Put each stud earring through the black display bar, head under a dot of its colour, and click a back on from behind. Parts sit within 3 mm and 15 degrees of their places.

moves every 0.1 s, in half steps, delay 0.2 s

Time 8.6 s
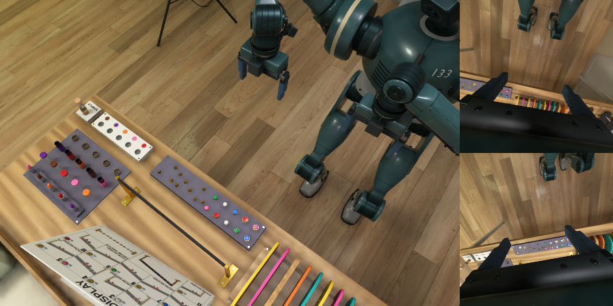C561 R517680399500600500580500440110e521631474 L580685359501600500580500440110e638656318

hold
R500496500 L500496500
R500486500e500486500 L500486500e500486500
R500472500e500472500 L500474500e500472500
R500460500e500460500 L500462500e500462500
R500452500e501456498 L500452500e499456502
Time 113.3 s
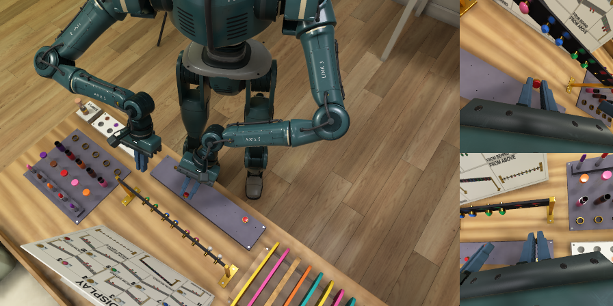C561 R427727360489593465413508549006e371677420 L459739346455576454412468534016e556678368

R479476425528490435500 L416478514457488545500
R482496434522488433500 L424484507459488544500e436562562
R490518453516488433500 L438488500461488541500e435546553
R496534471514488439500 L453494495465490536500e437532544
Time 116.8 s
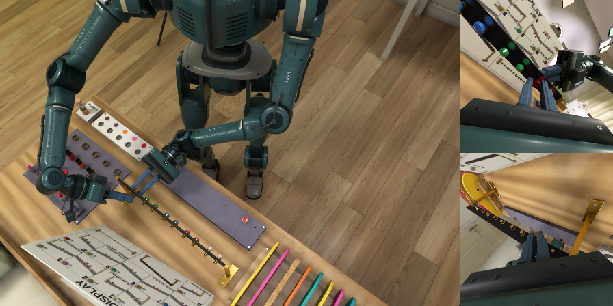C561 R422732340576565502441567546006e380682412 L425732345438500421436441550016e528701390

L498500496
hold
hold
R505502504501498498514 L498500496500500500515
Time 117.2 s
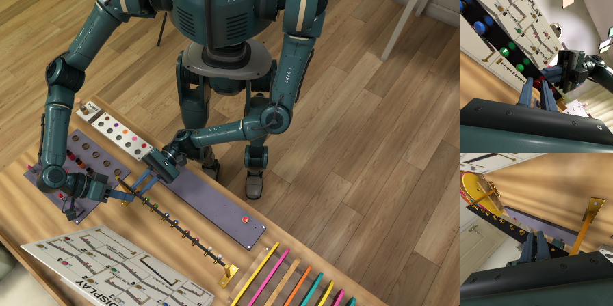C561 R423732340576566501441567546006e379682413 L425732345438500421436441550016e528702390

R505502504501498498511 L498500496500500500507
hold
hold
R494498498 L507502504
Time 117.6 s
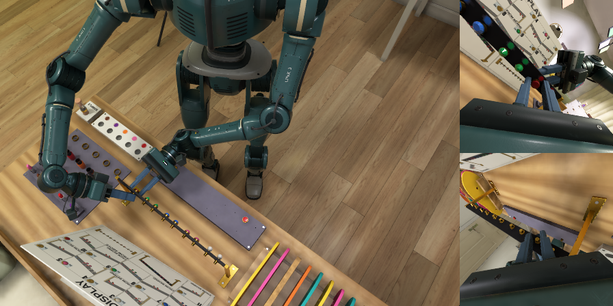C561 R423732340576565502441567545017e379682413 L425732345438500421436441550023e528701390

R485492493 L520502519
R481468492494502508500 L545504530509498495500
R487436497485508521500 L581508525524496483500e591504490
R504424511478512533500 L602510509538496476500e609488478
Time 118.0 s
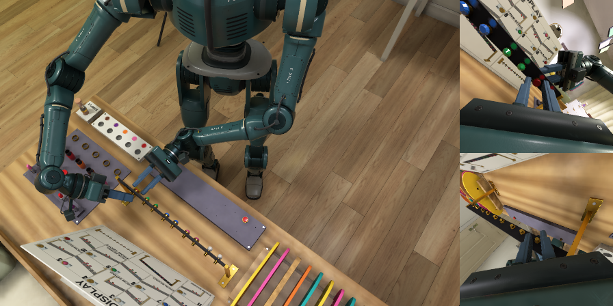C561 R421731340576565502441567545017e379682412 L428732348439501421436441549023e530702390

R528440529475514536500 L602512493542498475500e601474472
R545458543474514535500 L598516485543498473500e589464467
R559484554471514538500 L606518478547496469500e584448461
R570510563468514541500 L617522475552496465500e581432455
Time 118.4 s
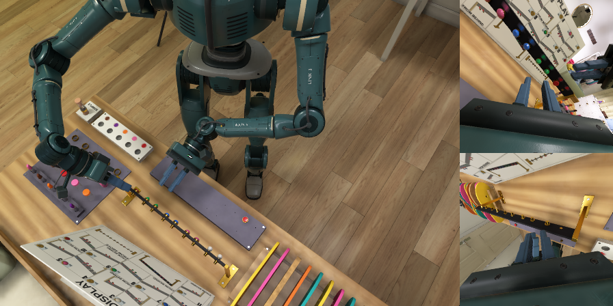C561 R425716344554582482428556541017e367674424 L451735348445537425423443529023e555698384

R574530564467514543500e506514505 L618524470555494465500
R568542556467514543500 L615526470554494466500
R560550550468516541500 L612528468552496465500
R556560546468518541500 L613534466553496464500
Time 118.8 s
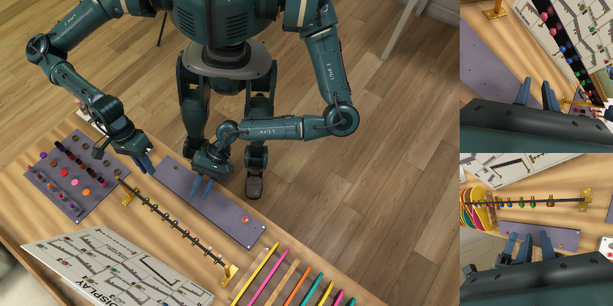C561 R440722358523588458416540537017e368676426 L476740342461574445410458507023e571683376

R552568540466518544500 L610538467555494465500
R546578535465518546500 L599540468558494465500
R538582529463518548500 L580540472555494465500
R526576522462518549500 L550538484543496473500
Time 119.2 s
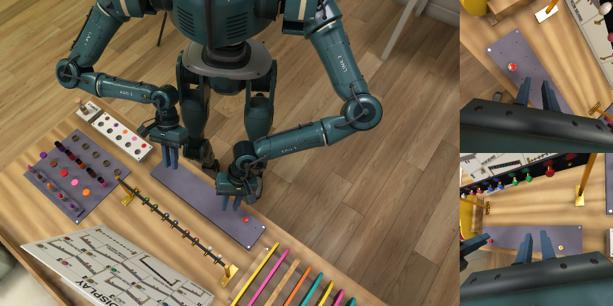C561 R450735366494580440412523541017e380691423 L496747336482595473402480493023e575673372

R519564515465516546500 L526532493527498483500
R511548509474512535500 L511518499512498492500
R505532504484506523500 L504506501
R502516501 L500502500501500498500
